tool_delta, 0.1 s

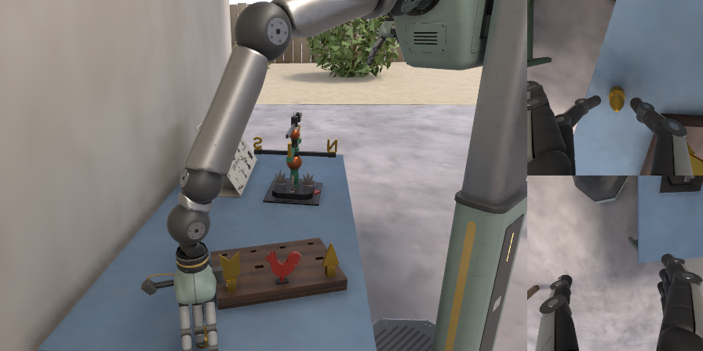R 487 156 1609, 0 100 0, -99 0 16, 126, tips 0 -75 145, 23 74 147, 0 74 147, -23 74 147. L -140 566 625, 1 100 -2, -18 2 98, 43, tips 0 32 145, 23 -101 131, 0 -29 146, -23 -101 130. Base. Camera 609, -1 36 93, 100 2 0

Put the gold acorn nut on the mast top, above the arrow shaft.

R500500500500500500500r500500500 L500501506499500500502t500501501i500499498m500498500r500499498 B500500500
